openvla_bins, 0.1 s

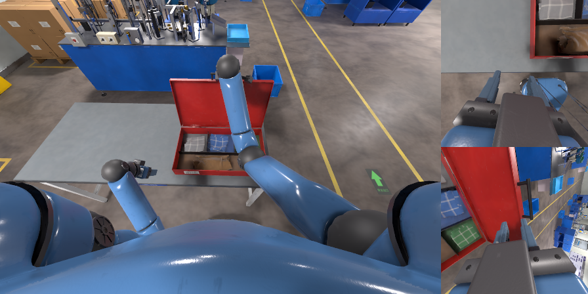R 27 -311 694, 1 -24 97, 2 -97 -24, 28. L -353 115 716, 0 16 99, 97 22 -4, 59. Base. Head 0 58. Camera 1671, 0 -53 -85

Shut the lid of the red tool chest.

124 119 132 133 129 128 77 123 133 124 129 127 119 159 128 128 128 128 128
